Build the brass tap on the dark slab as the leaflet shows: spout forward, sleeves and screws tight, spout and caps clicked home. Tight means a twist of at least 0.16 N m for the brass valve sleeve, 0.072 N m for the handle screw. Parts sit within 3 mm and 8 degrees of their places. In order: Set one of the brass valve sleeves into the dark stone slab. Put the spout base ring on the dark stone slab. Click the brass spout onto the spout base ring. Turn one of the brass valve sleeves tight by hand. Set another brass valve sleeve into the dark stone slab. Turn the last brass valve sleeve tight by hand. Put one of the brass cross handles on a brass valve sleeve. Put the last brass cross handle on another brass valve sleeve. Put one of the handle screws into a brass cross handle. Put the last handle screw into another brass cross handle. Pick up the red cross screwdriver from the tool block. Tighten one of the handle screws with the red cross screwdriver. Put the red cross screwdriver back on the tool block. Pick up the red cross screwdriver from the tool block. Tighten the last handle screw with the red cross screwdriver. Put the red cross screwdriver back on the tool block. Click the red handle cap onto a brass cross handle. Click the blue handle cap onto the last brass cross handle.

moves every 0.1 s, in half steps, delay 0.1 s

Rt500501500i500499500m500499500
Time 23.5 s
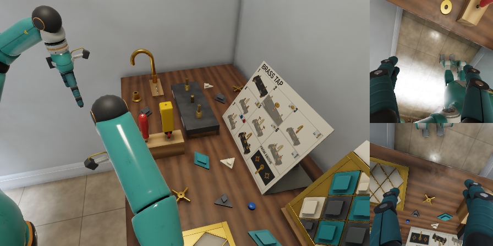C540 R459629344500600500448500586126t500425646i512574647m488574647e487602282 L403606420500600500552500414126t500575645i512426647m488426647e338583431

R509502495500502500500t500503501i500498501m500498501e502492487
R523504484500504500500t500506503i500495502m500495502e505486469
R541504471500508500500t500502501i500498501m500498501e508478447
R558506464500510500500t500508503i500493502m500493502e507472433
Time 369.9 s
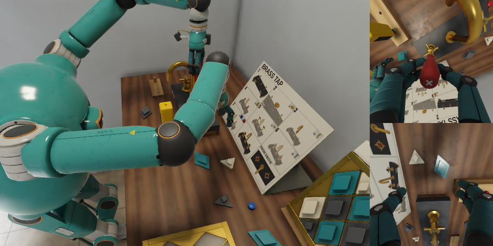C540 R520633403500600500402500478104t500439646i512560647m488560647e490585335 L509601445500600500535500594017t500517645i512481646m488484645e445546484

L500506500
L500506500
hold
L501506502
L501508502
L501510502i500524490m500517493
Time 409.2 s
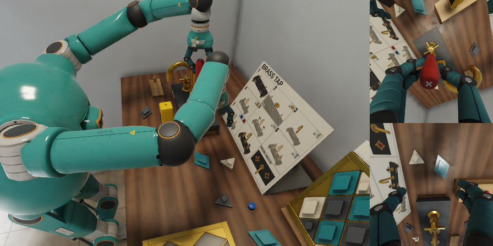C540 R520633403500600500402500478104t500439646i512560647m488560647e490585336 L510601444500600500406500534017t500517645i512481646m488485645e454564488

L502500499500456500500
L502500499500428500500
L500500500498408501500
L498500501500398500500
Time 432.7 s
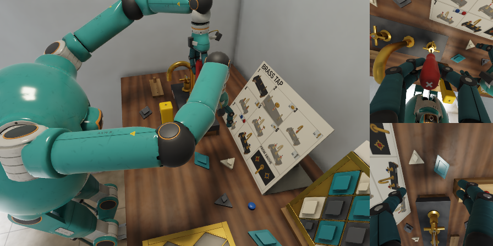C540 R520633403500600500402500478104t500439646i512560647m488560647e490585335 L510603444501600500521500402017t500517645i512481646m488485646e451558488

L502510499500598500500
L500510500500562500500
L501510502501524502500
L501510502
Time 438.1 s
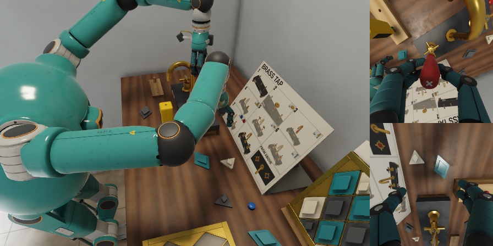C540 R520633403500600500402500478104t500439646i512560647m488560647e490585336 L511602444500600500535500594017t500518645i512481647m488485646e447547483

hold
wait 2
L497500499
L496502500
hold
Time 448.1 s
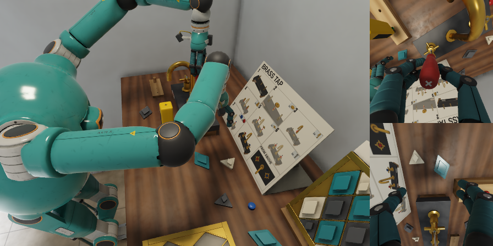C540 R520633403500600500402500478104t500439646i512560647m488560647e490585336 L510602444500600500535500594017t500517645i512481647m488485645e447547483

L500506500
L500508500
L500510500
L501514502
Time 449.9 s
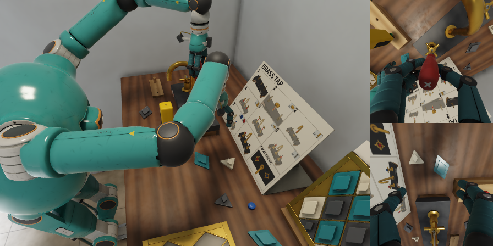C540 R520633403500600500402500478104t500439646i512560647m488560647e490585336 L510603444501600499552500585016t500516644i512481646m488485645e447549485

hold
L502522503501512502500
L502522503501524502500
L502522503501528502500
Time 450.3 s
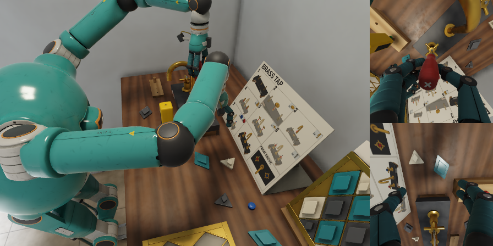C540 R520633403500600500402500478104t500439646i512560647m488560647e490585336 L510603444501600499559500581016t500516644i512481646m488485645e447549485

L502522503501526502500
L502522503502516503500
hold
hold
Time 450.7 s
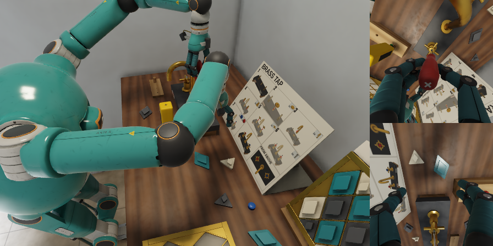C540 R520633403500600500402500478104t500439646i512560647m488560647e490585336 L510603444501600500570500572016t500516644i512481646m488485645e448550485

L502522503
L502522503501502502500
L502522503501512502500
L502522503501522502500e501504502
L502522503501528502500
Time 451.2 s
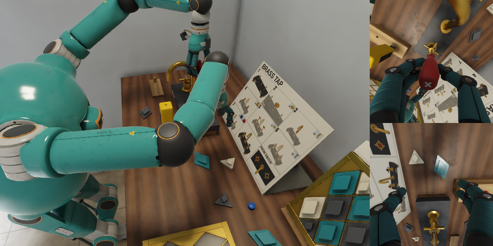C540 R520633403500600500402500478104t500439646i512560647m488560647e490585336 L510603444501600500574500567016t500516644i512481646m488485645e447550485

L501522502501526502500
L501522502501516502500
hold
hold
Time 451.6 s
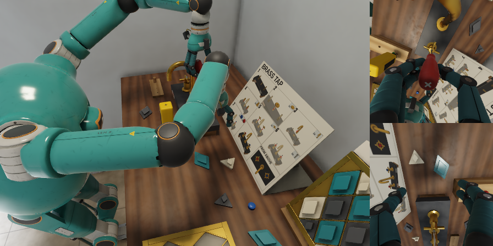C540 R520633403500600500402500478104t500439646i512560647m488560647e490585336 L510603444501600500583499556016t500516644i512481646m488485645e448550485

L501522502501508502500
L501524502501514502500
L502526503501514502500
L502528503499514503500
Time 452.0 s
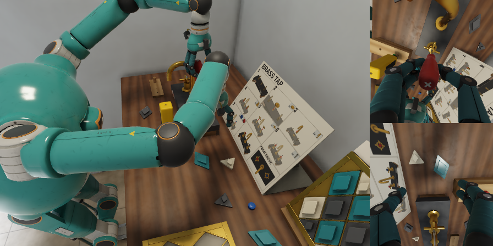C540 R520633403500600500402500478104t500439646i512560647m488560647e490585336 L510603444501600500586499551016t500516644i512481646m488485645e448550485

L502528503499514503500
L502530503501514502500
L502532503501514502500
L504532502501514502500
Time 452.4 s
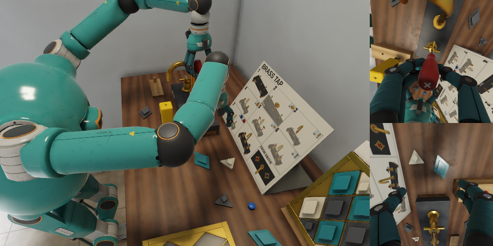C540 R520633403500600500402500478104t500439646i512560647m488560647e490585336 L510603444501600500591499542016t500516644i512480646m488485645e448551486

hold
hold
L503532505
hold
L503532505501502502500
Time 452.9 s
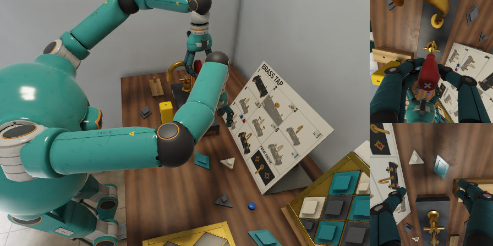C540 R520633403500600500402500478104t500439646i512560647m488560647e490586336 L510603444501600500593499537016t500516644i512480646m488485645e448551486

L502532503501508502500
L502532503502514503500
L503532505500518504500
L502532503499520503500
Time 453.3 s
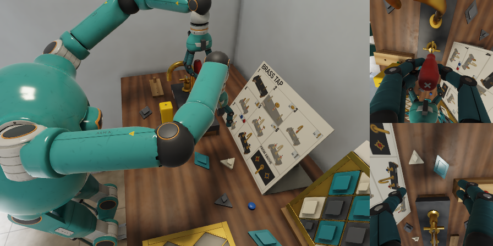C540 R520633403500600500402500478104t500439646i512560647m488560647e490586336 L510603444501600500596499528016t500516644i512480646m488485645e448552486

L502532503501520502500
L502532503501518502500
hold
L502532503502504503500
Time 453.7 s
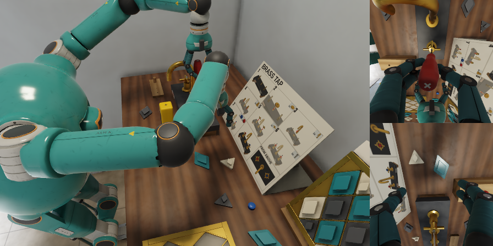C540 R520633403500600500402500478104t500439646i512560647m488560647e490585336 L510603444502600499598499517016t500516644i512480646m488485645e448552486

hold
hold
L505532504501508502500
L505532504501516502500
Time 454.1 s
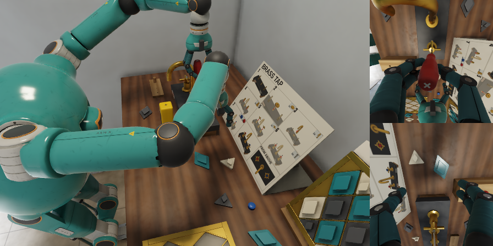C540 R520633403500600500402500478104t500439646i512560647m488560647e490585336 L510603444501600500599499515016t500516644i512480646m488485645e448552486

L505532504499518503500
L504532502499518503500
L502532503501520502500
L502532503502518503500
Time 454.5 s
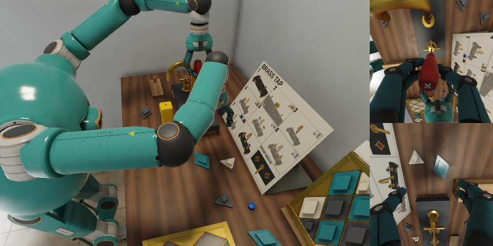C540 R520633403500600500402500478104t500439646i512560647m488560647e490585336 L510603444502600500600498501016t500516644i512480646m488485645e449553487

L502532503502512503500
hold
hold
L504532502499500503500
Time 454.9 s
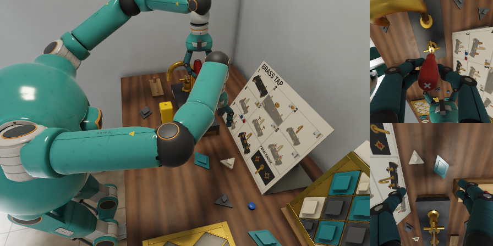C540 R520633403500600500402500478104t500439646i512560647m488560647e490585336 L510603444501600500600499496016t500516644i512480646m488485645e449553486

hold
L503532505501508502500
L503532505501516502500
L503532505499518503500
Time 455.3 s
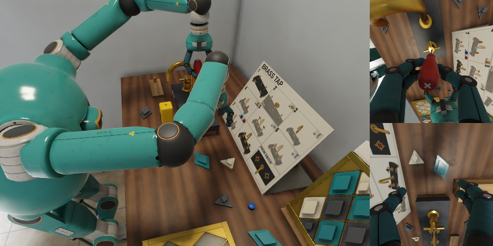C540 R520633403500600500402500478104t500439646i512560647m488560647e490585336 L510603444502600500600498491016t500516644i512480646m488485645e449553487

L503532505499520503500
L503532505502520503500
L502532503502518503500
L504532502501512502500
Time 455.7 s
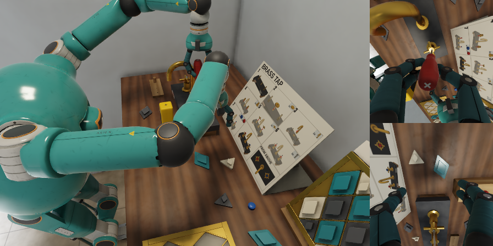C540 R520633403500600500402500478104t500439646i512560647m488560647e490585336 L510603444501600500597499477016t500516644i512480646m488485645e449554487

hold
hold
hold
L501532502500508504500
L502532503500516504500
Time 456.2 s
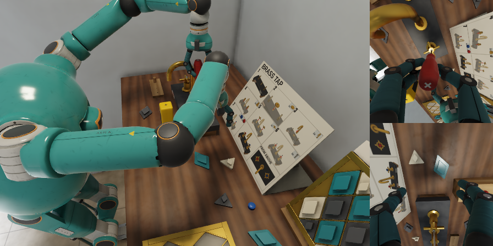C540 R520633403500600500402500478104t500439646i512560647m488560647e490585336 L510603444502600500597498475016t500516644i512480646m488485645e449554487

L504532502499518503500
L504532502501518502500
L503532501501520502500
L503532501501518502500
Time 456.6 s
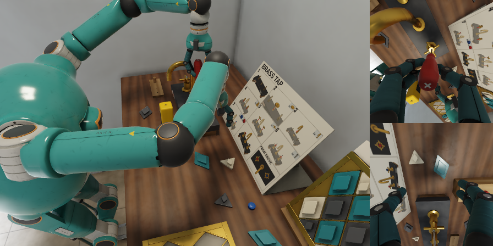C540 R520633403500600500402500478104t500439646i512560647m488560647e490585336 L510603444501600500592499462016t500516644i512480646m488485645e449555487

L504532502500510504500
L504532502500504504500
Le500506504
L502532503
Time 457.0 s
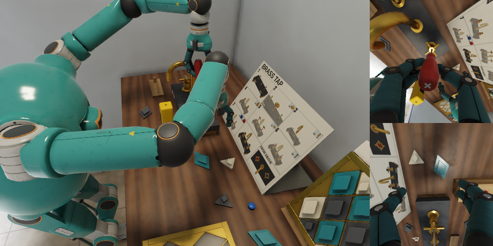C540 R520633403500600500402500478104t500439646i512560647m488560647e490585336 L510603444501600500590499456016t500516644i512480646m488485645e449555487

hold
hold
L504534502501506502500
L504534502501510502500
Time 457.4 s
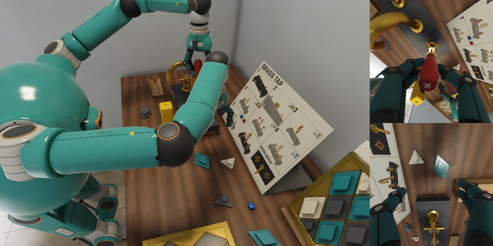C540 R520633403500600500402500478104t500439646i512560647m488560647e490585336 L510603444501600500589499455016t500516644i512480646m488485645e449555487

L504536502499510503500
L505538504499512503500
L505540504500512504500
L504540502500512504500
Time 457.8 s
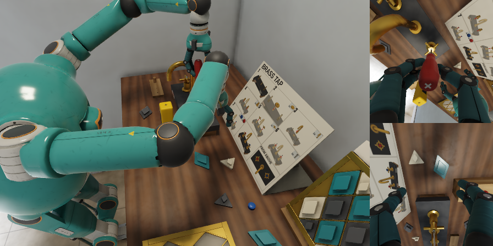C540 R520633403500600500402500478104t500439646i512560647m488560647e490585336 L510603444502600500585498448016t500516644i512480646m488485645e449555487

L504542502502512503500
L504544502501512502500
L502546503499512503500
L503548505500510504500
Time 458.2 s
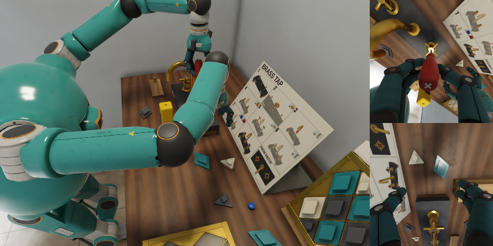C540 R520633403500600500402500478104t500439646i512560647m488560647e490585336 L510603444502600500581498441016t500516644i512480645m488485644e449556488

L505548504500506504500
hold
hold
hold
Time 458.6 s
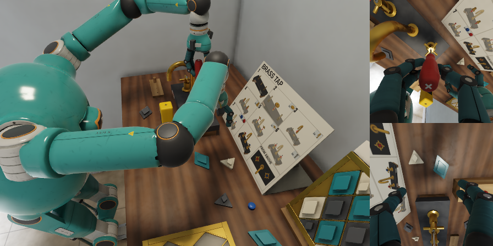C540 R520633403500600500402500478104t500439646i512560647m488560647e490586336 L510603444502600500579498438016t500516644i512480645m488486644e450556488

L504546507500508504500
L506546506500516504500
L505546504500520504500
L504546502500520504500
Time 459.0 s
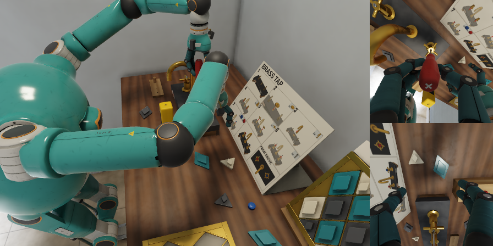C540 R520633403500600500402500478104t500439646i512560647m488560647e490586336 L510603444502600499573498431016t500516644i512480645m488486644e450556488

L502546503502520503500
L502546503502518503500
L503546505501512506500
hold
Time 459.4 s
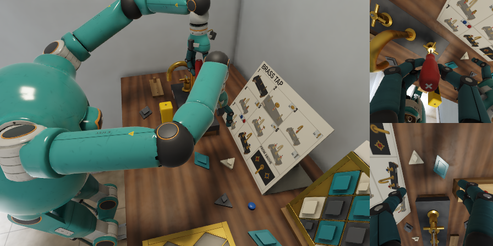C540 R520633403500600500402500478104t500439646i512560647m488560647e490585336 L510603444502600500564499424016t500516644i512480645m488486644e450557488

L504546502500502504500
hold
L503546505500502504500
L503546505500508504500
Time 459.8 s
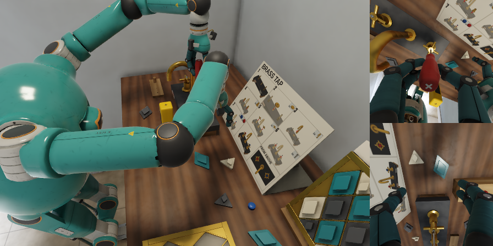C540 R520633403500600500402500478104t500439646i512560647m488560647e490585336 L510603444502600500564498423016t500516644i512480645m488486644e450557488

L503546505500516504500e503510505
L503546505500520504500
L503546505500520504500
L505546504500520504500
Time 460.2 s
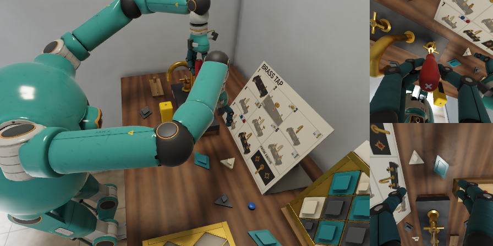C540 R520633403500600500402500478104t500439646i512560647m488560647e490585336 L510603444502600499554498416016t500516644i512480645m488486644e450556488

L505546504502518503500
hold
L502546503501504506500
hold
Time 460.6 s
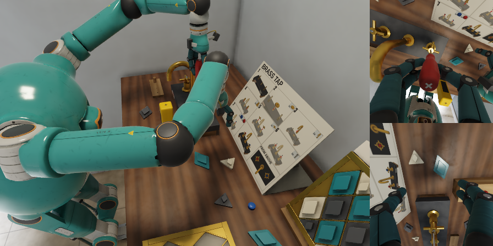C540 R520633403500600500402500478104t500439646i512560647m488560647e490585336 L510603444502600500547499412016t500516644i512480645m488486644e450556488

hold
L503546505500508504500
L503546505500516504500
L503546505500520504500
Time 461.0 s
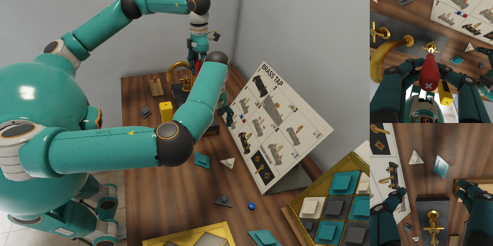C540 R520633403500600500402500478104t500439646i512560647m488560647e490585336 L510603444503600500542499409016t500516644i512481645m488486644e450557488

L503546505501520506500
L502546503501520506500
L502546503500518504500
L502546503500510504500
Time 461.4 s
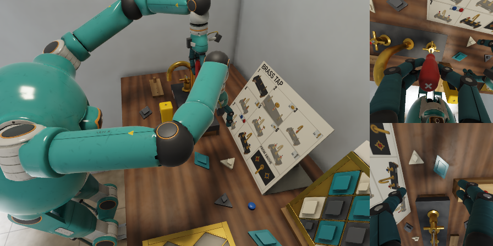C540 R520633403500600500402500478104t500439646i512560647m488560647e490585336 L510603444502600500529499404016t500516644i512480645m488486644e450557489

hold
hold
L505548504501506506500
L505550504501512506500
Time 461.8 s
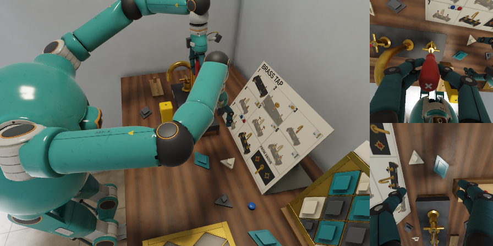C540 R520633403500600500402500478104t500439646i512560647m488560647e490585336 L510603444502600500526499404016t500516644i512480645m488486644e450557488

L502552503500512504500
L502552503500512504500
L503554505501512506500
L505556504501512506500
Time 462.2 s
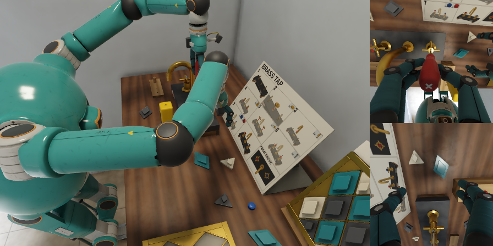C540 R519633403500600500402500478104t500439646i512560647m488560647e490585336 L510604444503600499518499402016t500516644i512481645m488486644e450558489

L505558504501512506500
L505558504501512506500
L503558505501512506500
L503560505501512506500
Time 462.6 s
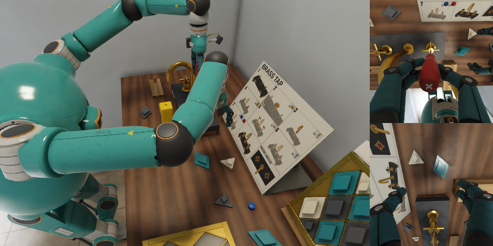C540 R519633403500600500402500478104t500439646i512560647m488560647e490585336 L510604444503600500510499401015t500516643i512481645m488486644e450558489

L503558505501508506500
L506504503500500500500
Lt500480490i500524492m500510496
Li500530488m500503499
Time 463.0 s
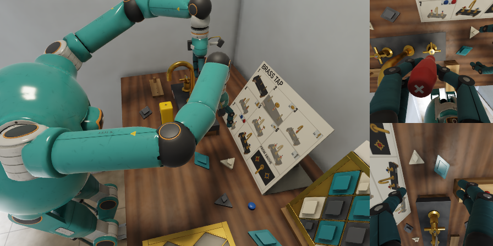C540 R521633403500600500402500478104t500439646i512560647m488560647e490585336 L511604444503600500508500400004t500509642i512478647m488498640e450558489

L496504498t500483492i500532487m500501501
R500506500
hold
L495500499500502500500
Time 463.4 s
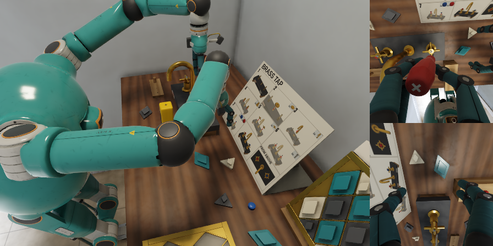C540 R520633403500600500402500478104t500439646i512560647m488560647e490585336 L511604444503600500508500400004t500509642i512478648m488497642e450558489

L484494496500506500500
L470492492502510499500i500532485
L460494487502512499500
L451498485501514497500
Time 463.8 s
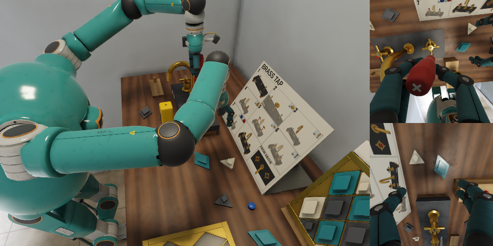C540 R520633403500600500402500478104t500439646i512560647m488560647e490585336 L505602442504600501502500400004t500509642i512478648m488497642e448557492

L445502481501518497500
L443502478502520496500
L443500478503520498500
L445500477502518499500i500533485m500500499e484486512
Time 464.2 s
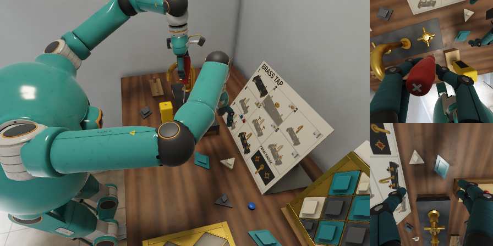C540 R520633403500600500402500478104t500439646i512560647m488560647e490585336 L492602438508600501487502401004t500509642i512478648m488497642e444555496

L448500475501518497500
L449500472502520496500
L448506470503520498500i500533484m500500501
L448506468501518497500
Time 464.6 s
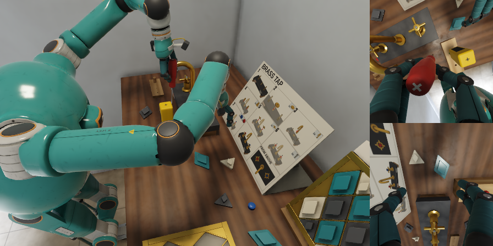C540 R520633403500600500402500478104t500439646i512560647m488560647e490585336 L481602432511599502473505404004t500509642i512478648m488497641e442552497

L449510469501518497500
L448514470502518499500
L449518469503518498500e501492490
L452520470502518496500
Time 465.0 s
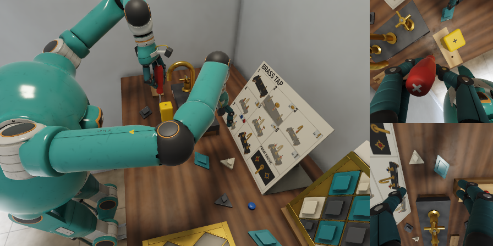C540 R520633403500600500402500478104t500439646i512560647m488560647e490585336 L469605425513599502460507409004t500509642i512479648m488497642e442551496

L456518473501518497500
L461514465501518497500
L467518457502514499500
L472524452502514499500t500483491i500534483m500499500
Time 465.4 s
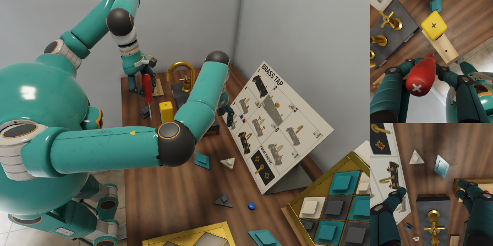C540 R520633403500600500402500478104t500439646i512560647m488560647e490585336 L461609417516599501449510414004t500509642i512479648m488497642e444550491

L475528450501514497500
L482532457501510497500e521498457
L489534465500508500500
L496532477500506500500
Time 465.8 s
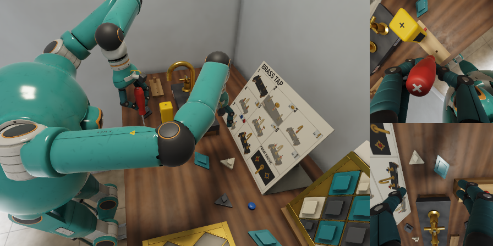C540 R520633403500600500402500478104t500439646i512560647m488560647e490585336 L457615408518598501442511419004t500509642i512479647m488497642e449550481

L499530487
L500516493m500498501
hold
L500500500
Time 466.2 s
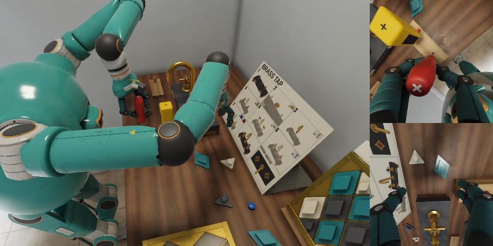C540 R520633403500600500402500478104t500439646i512560647m488560647e490585336 L456619406518598501441511420005t500509642i512479647m488496642e451552479

Lt500484492i500534482
hold
hold
L501502502
L501504502
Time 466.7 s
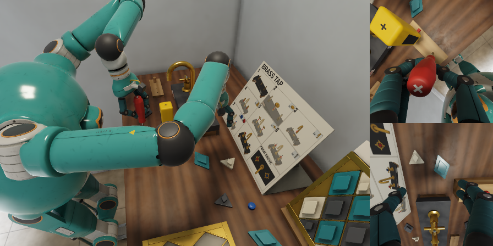C540 R520633403500600500402500478104t500439646i512560647m488560647e490585336 L457619406518598501441511420005t500510643i512479647m488496642e451552479

L500506500
L500508500
L500510500i500534482m500497502
L500510500
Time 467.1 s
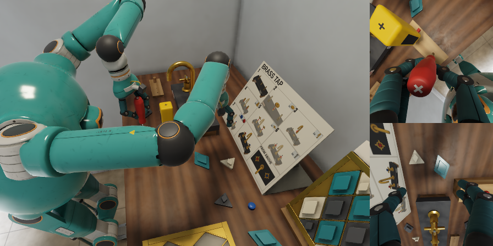C540 R520634403500600500402500478104t500439646i512560647m488560647e490585336 L457621406518598501441511420005t500510643i512479647m488496642e452553479

L501510502
L501510502
L501510502
L500510500
